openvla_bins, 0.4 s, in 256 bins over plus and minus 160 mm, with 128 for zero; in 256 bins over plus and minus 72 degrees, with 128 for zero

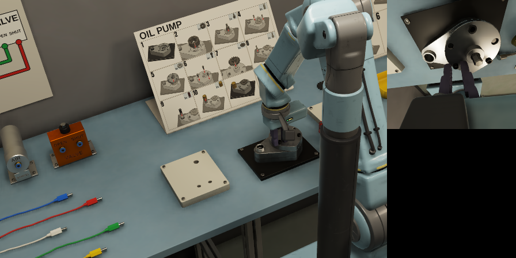R 211 28 1388, 12 78 61, 90 -34 26, 16. Camera 972, -12 -78 -61

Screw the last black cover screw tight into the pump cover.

132 129 126 118 64 77 57
